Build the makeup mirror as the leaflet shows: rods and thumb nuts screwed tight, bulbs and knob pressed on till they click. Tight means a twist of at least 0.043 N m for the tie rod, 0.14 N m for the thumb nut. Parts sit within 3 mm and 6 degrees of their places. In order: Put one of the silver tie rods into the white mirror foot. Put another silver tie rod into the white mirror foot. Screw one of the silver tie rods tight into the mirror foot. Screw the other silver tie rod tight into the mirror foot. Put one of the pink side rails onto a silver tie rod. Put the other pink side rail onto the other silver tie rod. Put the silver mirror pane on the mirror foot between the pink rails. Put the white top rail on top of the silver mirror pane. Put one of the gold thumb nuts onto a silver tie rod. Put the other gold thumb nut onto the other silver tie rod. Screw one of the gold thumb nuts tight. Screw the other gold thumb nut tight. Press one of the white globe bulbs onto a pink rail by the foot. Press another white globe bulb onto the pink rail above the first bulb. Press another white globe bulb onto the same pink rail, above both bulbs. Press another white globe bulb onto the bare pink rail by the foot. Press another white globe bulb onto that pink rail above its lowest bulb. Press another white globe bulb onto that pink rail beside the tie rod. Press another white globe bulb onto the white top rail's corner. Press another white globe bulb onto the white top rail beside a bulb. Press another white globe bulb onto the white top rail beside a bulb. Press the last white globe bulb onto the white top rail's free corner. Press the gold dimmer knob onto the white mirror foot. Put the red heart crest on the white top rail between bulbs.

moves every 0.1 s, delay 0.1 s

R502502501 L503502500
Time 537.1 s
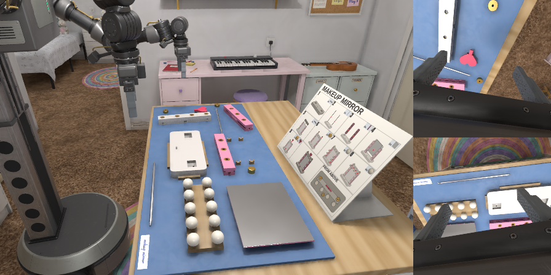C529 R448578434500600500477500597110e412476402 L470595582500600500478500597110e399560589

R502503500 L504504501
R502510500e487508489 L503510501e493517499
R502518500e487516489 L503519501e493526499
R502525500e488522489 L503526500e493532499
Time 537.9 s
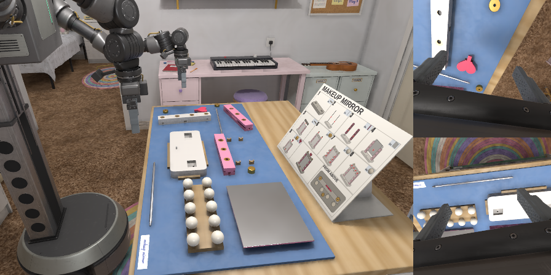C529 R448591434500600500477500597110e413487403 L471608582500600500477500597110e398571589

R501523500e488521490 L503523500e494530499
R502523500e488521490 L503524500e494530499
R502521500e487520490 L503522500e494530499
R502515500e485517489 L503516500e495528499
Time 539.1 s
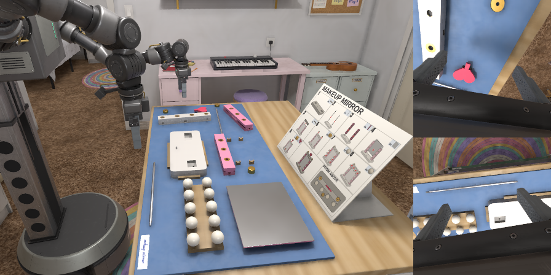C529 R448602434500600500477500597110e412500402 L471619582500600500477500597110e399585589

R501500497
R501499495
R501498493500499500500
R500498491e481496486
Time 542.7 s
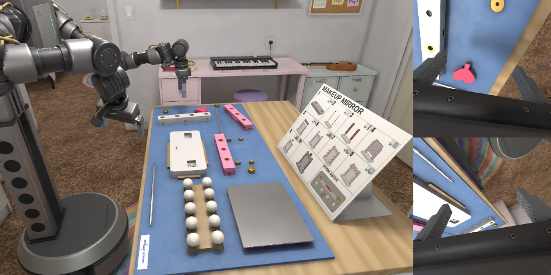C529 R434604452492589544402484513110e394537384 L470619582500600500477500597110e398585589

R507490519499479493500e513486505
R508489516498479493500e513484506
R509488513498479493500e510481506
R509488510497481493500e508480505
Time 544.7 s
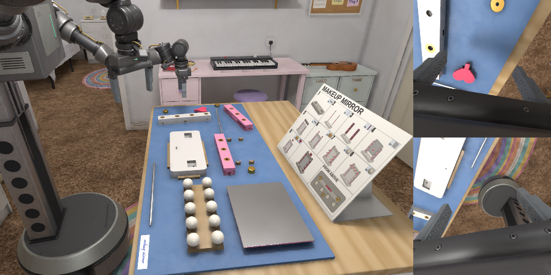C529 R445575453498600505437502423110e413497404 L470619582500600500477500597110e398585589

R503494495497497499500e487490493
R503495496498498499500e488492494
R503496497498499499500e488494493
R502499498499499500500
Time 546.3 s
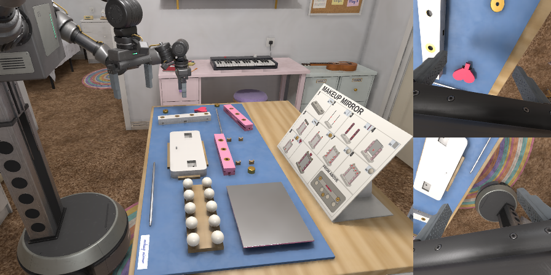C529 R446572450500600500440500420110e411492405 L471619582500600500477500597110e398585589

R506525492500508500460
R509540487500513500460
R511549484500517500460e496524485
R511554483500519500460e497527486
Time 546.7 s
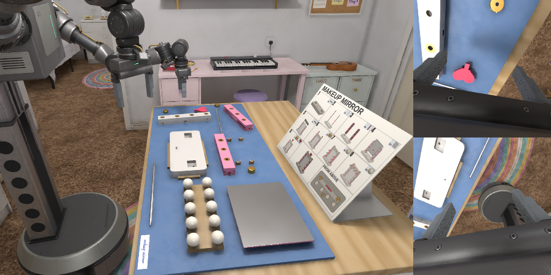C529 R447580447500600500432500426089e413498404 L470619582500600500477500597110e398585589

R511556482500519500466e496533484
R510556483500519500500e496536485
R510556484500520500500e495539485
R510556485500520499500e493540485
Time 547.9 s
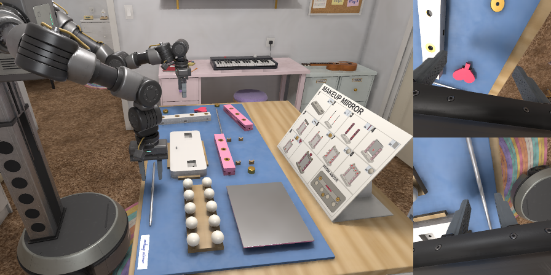C529 R457637430500600501401500487040e419534403 L471619582500600500477500597110e399585589

R502502499500493500500
R502503498500485500500
R502503496499476500500
R502502496499471500500
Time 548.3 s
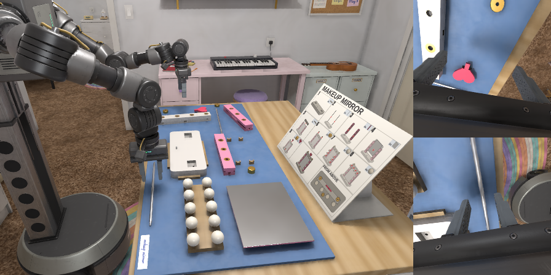C529 R457637430500600501403501477040e419534402 L470619582500600500477500597110e399585589

R502502496500468500500
R503502495500466500500e487499488
R503502495500466500500e489497489
R502502495500466500500e491494490
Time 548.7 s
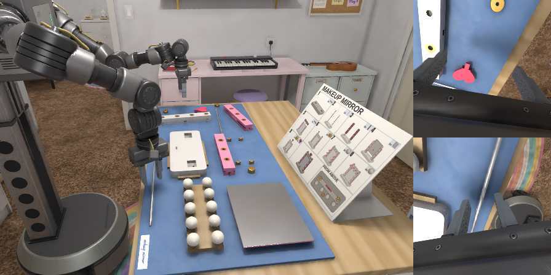C529 R457637428501600500422501438040e419534402 L470619582500600500477500597110e398585589

R502502496500466500500e489497489
R501502496499466500500e488501488
R501502496499466500500e487499488
R501502496500466500500
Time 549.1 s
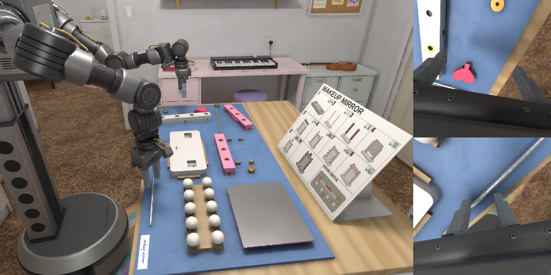C529 R457638427500600500461500408040e418534401 L470619582500600500477500597110e398585589

R502502496500467500500
R502502496500466500500
R502502497500466500500e489499489
R502502496500466501500
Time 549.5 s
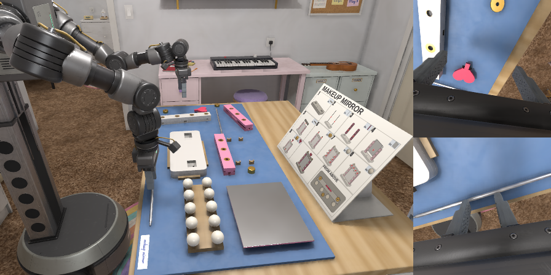C529 R457638425501600500508500400040e418534401 L470619582500600500477500597110e398585589

R502502496500466500500
R502501496500466500500
R502501496500466500500
R502502496500467500500
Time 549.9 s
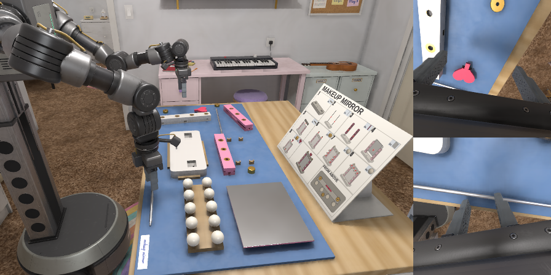C529 R457638423500600500554500416040e417534401 L471619582500600500477500597110e398585589

R502502496500466500500e488497489
R501502495499466500500e487500488
R501502495499466500500e488496489
R502502496500466500500
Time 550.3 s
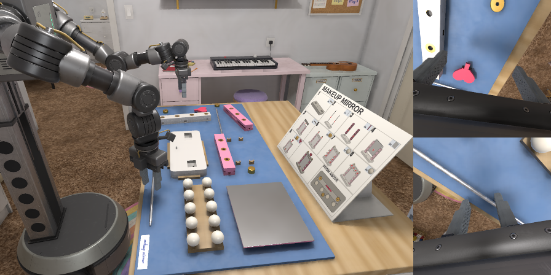C529 R458638422500600500587500451040e417534400 L471619582500600500477500597110e399585589

R502502497500466500500
R502502496500468501500
R502502497500474500500
R502502498500482500500
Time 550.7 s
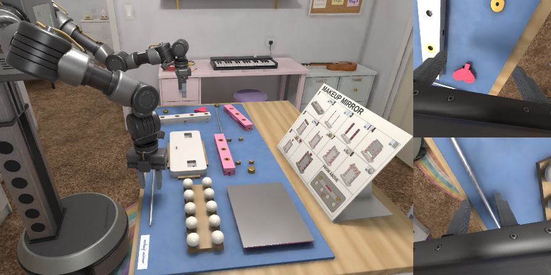C529 R458638420500600500600500496040e417533400 L470619582500600500477500597110e398585589

R501502499500491500500
hold
hold
R501508499500501501484
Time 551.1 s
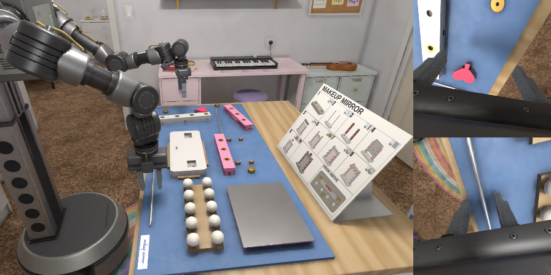C529 R458638420501600500599499513040e417533400 L470619582500600500477500597110e399585589

R501514499
R501516499499501500500
R501514500499501500500
hold
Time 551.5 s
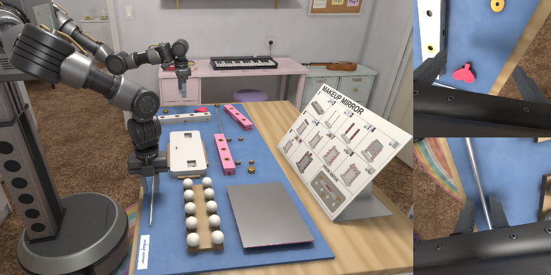C529 R458642419500600500599500512024e418535401 L470619582500600500477500597110e398585589

R501504499500501500476
R501503499
hold
hold
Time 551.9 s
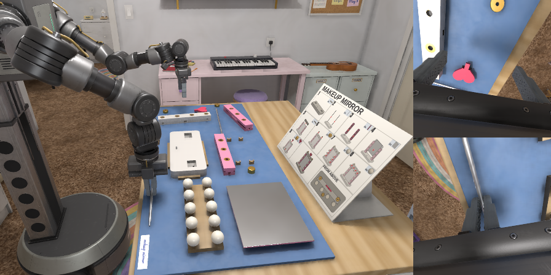C529 R457643419500600500599500511007e418536401 L470619582500600500477500597110e399585589

hold
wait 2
Le495506495
hold
R501496500 L504500504502497497500
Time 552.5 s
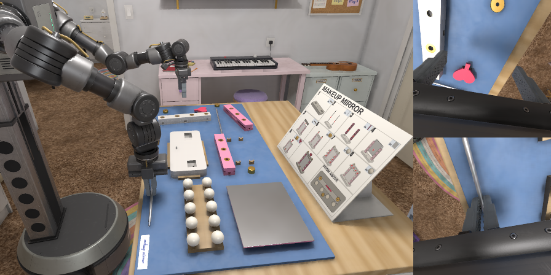C529 R457643419500600500599500511007e418536401 L470619582500600500477500597110e399585588

R501484500 L505497509505494492500
R505473503505501499500 L505491511508490486500
R508468508511503497500 L504487511510487481500
R512468512517506496500 L504485501508485476500
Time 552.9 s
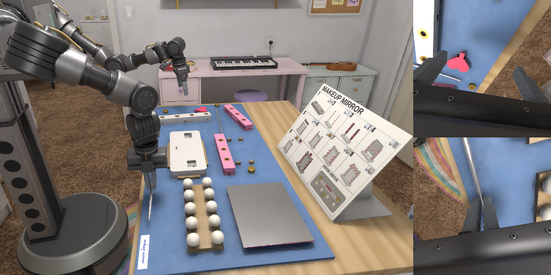C529 R458635420501600504599498510007e416532399 L472616585514599509467496594110e396589591

R516471515523508494500 L504484488504486472500
R519473517526509493500 L504485472499488471500
R519473517527509492500 L503486459493492471500
R519472518528508492500 L501488447487496473500
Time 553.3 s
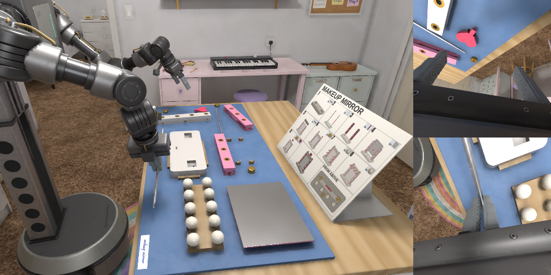C529 R464623427512593534599489497007e406530391 L472608578548586519450509586110e388597600

R518472519528508492500 L499491439483500475500
R519471519528509492500 L497494434480502479500
R519471517528508493500 L496498434478505484500
R521472518529507494500 L494501433476507488500e491508495
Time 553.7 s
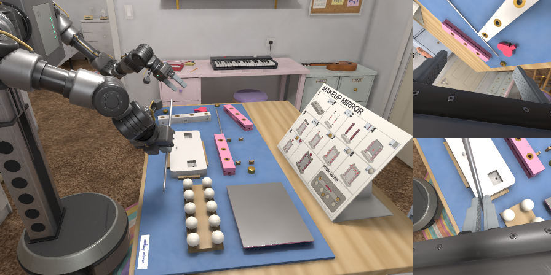C529 R471610435527571565596483479007e398533386 L471604553574568501458545579110e384600604

R523476519529505496500 L492503434476508492500e489511489
R525479522529504497500 L490504435476509495500e482515479
R527481523530503497500 L488505434475511498500e476518470
R525483522529503496500 L486507435474512501500e474517467
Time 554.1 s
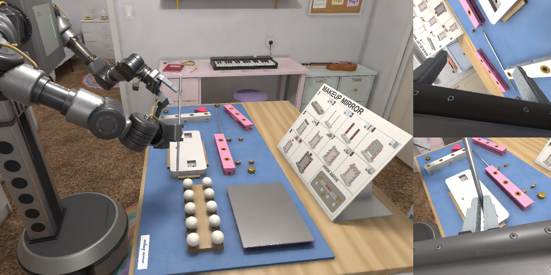C529 R480599443535539585594489467007e398538386 L466605526579555471472573562110e379605597

R523487519527503497500 L485510438475513504500e480511474
R519495516523503497500 L486513440475514508500e494502483
R515506512518502498500 L489514445477515512500e509493492
R509515508511501499500 L494514456481514513500e513491492
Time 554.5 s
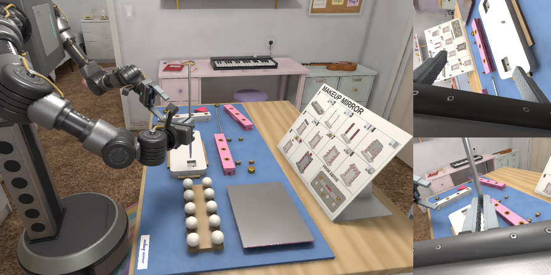C529 R488594450539507592592498461007e404553393 L459609500567544440475589537110e373609586

R505520504 L500512470487511511500e512491493
R502520500 L502508484493506507500e508494496
R501518499 L502505494
R501513500 L502503500499501501500
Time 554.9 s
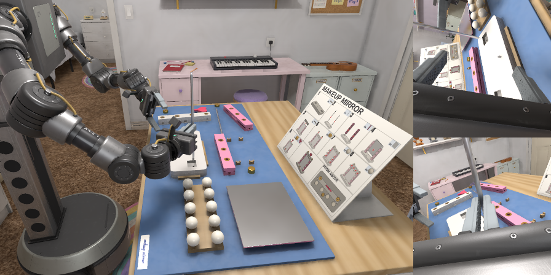C529 R489601451539500592592500461007e406565400 L458612488553541426467591526110e379604583

hold
hold
hold
R502502499
hold
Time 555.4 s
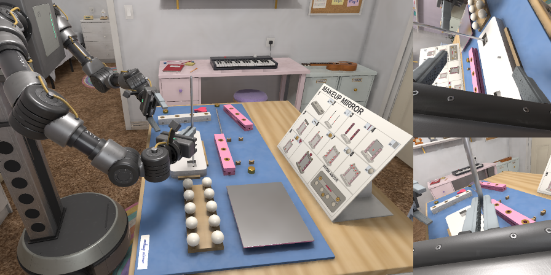C529 R489603451539500592592500461007e406567401 L458612488552540425467591526110e379604583

hold
L503503500
R503503499 L504503500
L503503500
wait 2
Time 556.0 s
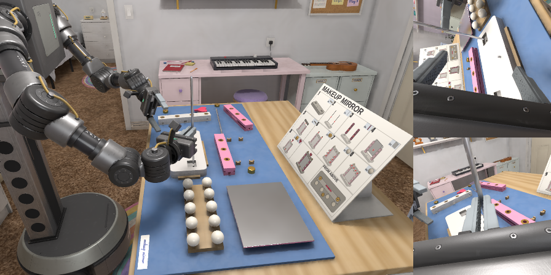C529 R489603451539500592592500461007e406567401 L459613488552540425467591526110e380604583

hold
hold
R503505500
R503507500
R502508500
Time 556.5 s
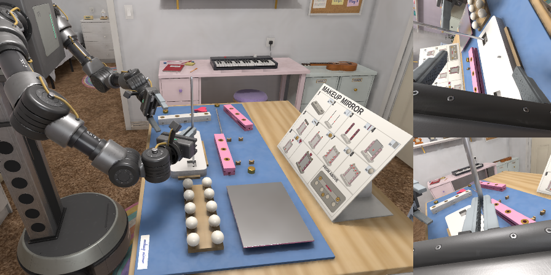C529 R489604451539500592592500461007e406568401 L459613488552540425467591526110e380604583

R502508500
R502508501
R503507501
R503507500
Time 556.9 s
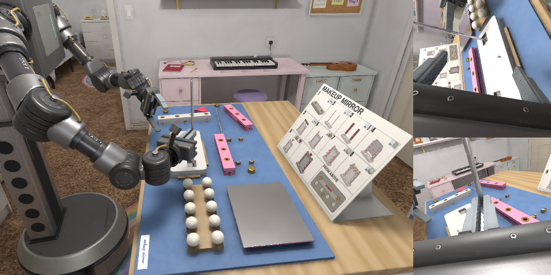C529 R489606452539500592592500461007e406570403 L459613488552540425467591526110e380604583

R503507499
R502508500
R502507500
R503505500
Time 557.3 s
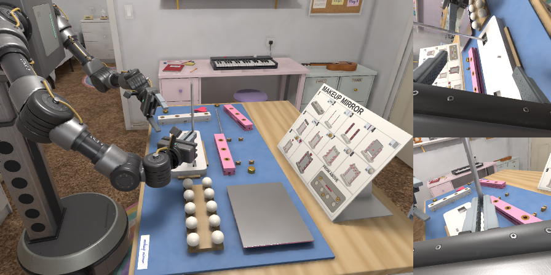C529 R489608452539500592592500461007e407572404 L459613488552540425467591526110e380604583

hold
hold
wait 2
R502500499
R502498500
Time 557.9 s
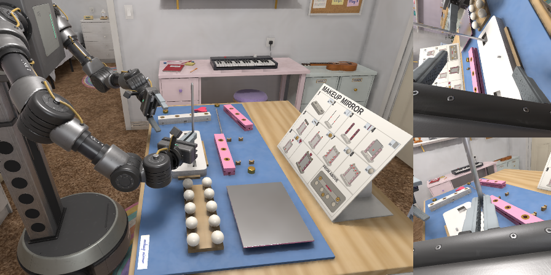C529 R489608452539500592592500461007e407572405 L459613488552540425467591526110e380604583

R502497500
R502497500
R503497499
R503499499
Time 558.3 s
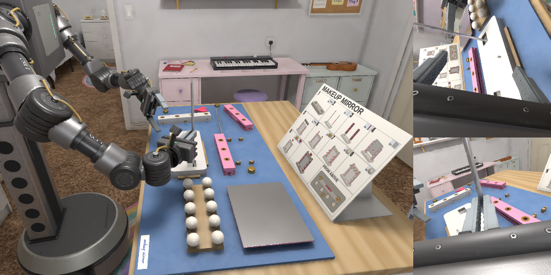C529 R489606452539500592592500461007e407570403 L459613488552540425467591526110e380604583

R502501499
hold
R502502499
hold
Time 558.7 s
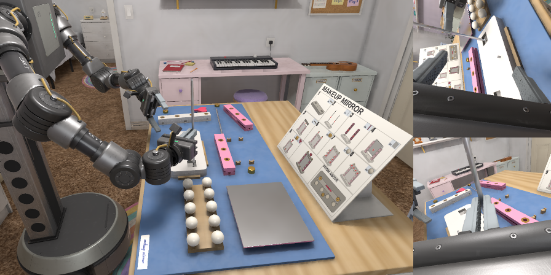C529 R489605452539500592592500461007e407569403 L459613488552540425467591526110e380604583

R503501500
R503493500
R502483500501500501500
R501477500503500507500
R501477500507500515500
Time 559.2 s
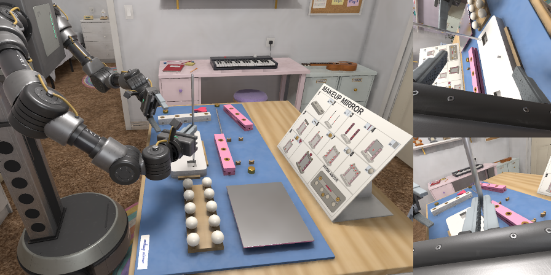C529 R489600452540500592592502460007e406566401 L459613488552540425467591526110e380604583

R501483500510500523500
R501491500512500528500
R502494500513500529500
R501495500513500530500
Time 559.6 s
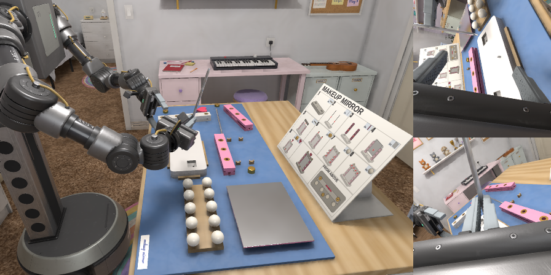C529 R489593452540500592585538463007e404560396 L459613488552540425467591526110e380604583

R501494499513500530500
R502493499513500530500
R503494499514500530500
R503495500513500530500
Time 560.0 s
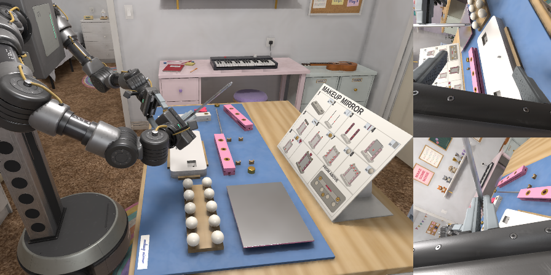C529 R489590452540500592560576474007e402559394 L459613488552540425467591526110e380604583

R502495500513500530500
R502494500513500530500
R502495500513500530500e490490490
R502495500513500530500e491490491
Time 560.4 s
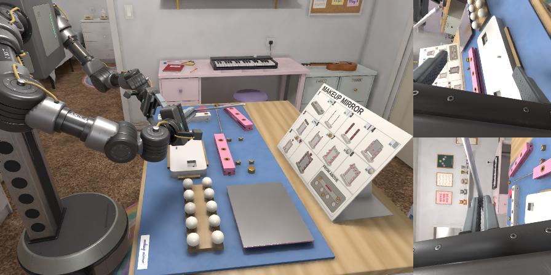C529 R489587452540500592521597491007e401558393 L459613488552540425467591526110e380604583

R502495500513500530500
R502495500513500530500
R502496500514500530500
R502498500514500530500
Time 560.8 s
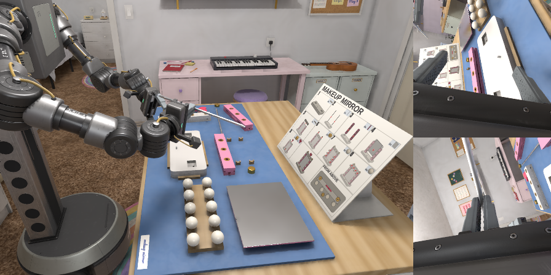C529 R489584452540500592478597510007e400557392 L459613488552540425467591526110e380604583

R502500500513500529500
R502501499513500530500
R502501499513500530500
R502501499513500530500
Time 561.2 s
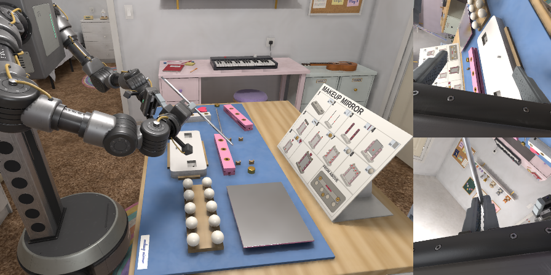C529 R489583452540500592440575527007e399558391 L459613488552540425467591526110e380604583

R503502500513500530500
R503502500513500530500
R503502500513500531500
R503502499513500529500
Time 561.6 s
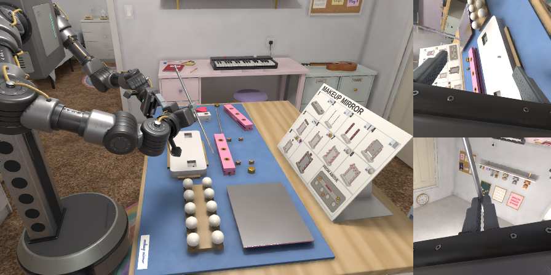C529 R489583452540500592415537537007e398559392 L459613488552540425467591526110e380604583

R502506500511500525500
R502512500509500519500
R502516500505500511500
R503519500
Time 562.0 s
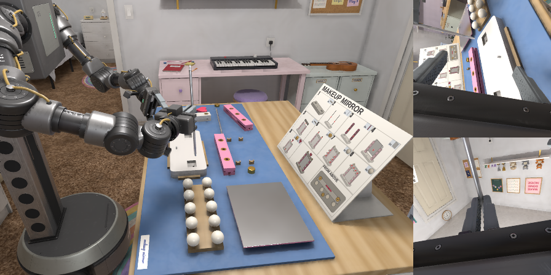C529 R489585452540500592408502540007e398561392 L459613488552540425467591526110e380604583

R502518500500500501500
R502517500
R502511499
hold
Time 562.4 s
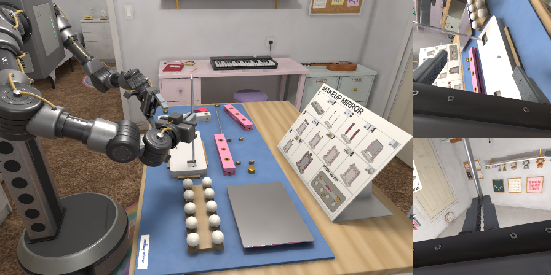C529 R489591452540500592408500540007e399564394 L459613488552540425467591526110e380604583

hold
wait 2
R503505500
R503507500
R502508500
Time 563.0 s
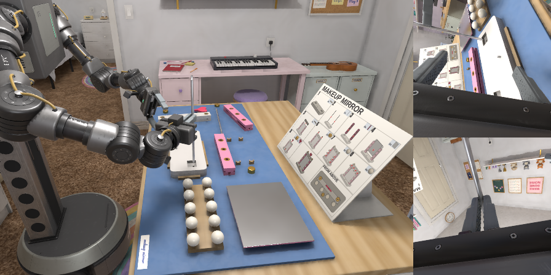C529 R489592452540500592408500540007e399565394 L459613488552540425467591526110e380604583

R502508500
R502508500
R502508500
R502508500
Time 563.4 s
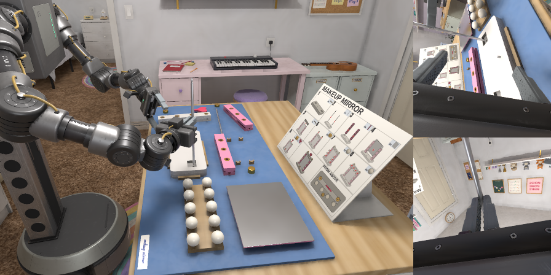C529 R489595452540500592408500540007e399566395 L459613488552540425467591526110e380604583

R502508500
R503508499
R503508499
hold
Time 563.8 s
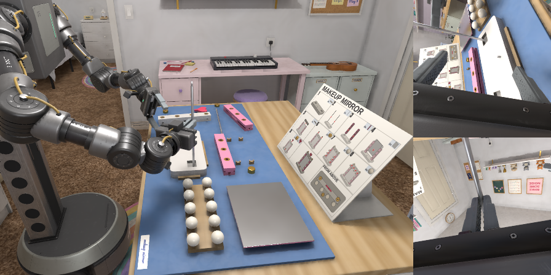C529 R489597452540500592408500540007e399567396 L459613488552540425467591526110e380604583

hold
R503506500
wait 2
R503506499500500501528
hold
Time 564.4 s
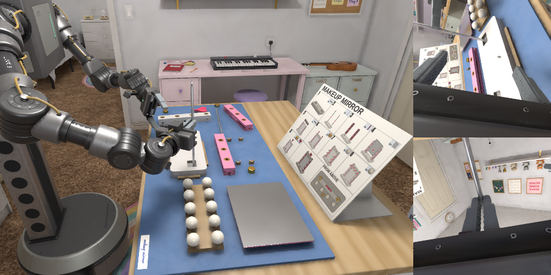C529 R489597452540500592408500540007e400567396 L458613488553540425467591526110e380604583

hold
R501502498
R498501490
R495501482
